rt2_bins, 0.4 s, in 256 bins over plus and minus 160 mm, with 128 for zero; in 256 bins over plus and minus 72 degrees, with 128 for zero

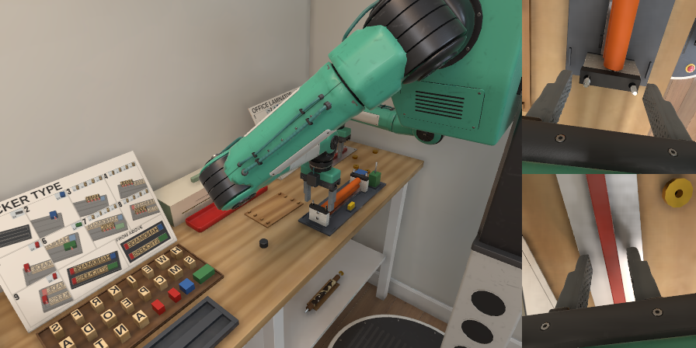R 560 -386 25, 0 0 -100, -100 -1 0, 36. L 355 41 89, 0 0 -100, -100 0 0, 73. Base. Camera -131 801 694, 60 -63 -49, -74 -67 -5

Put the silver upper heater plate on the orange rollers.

0 128 128 128 128 128 128 240 128 128 128 128 128 128 85 128 128 128
